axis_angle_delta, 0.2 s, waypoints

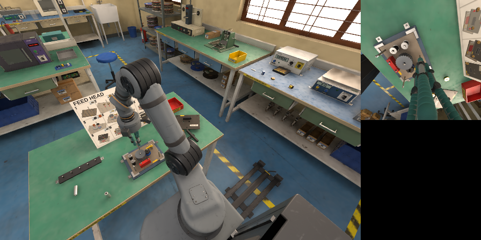R 525 42 91, 0 0 -100, 94 34 0, 13. Base. Camera 5 122 762, 56 -40 -72, -58 -81 0

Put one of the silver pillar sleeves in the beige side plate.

position: 0.0 0.0 -0.6; rotation: 0.28 -0.79 -0.55 0.1; gripper: 0.7
base: 0.0 0.0 0.0
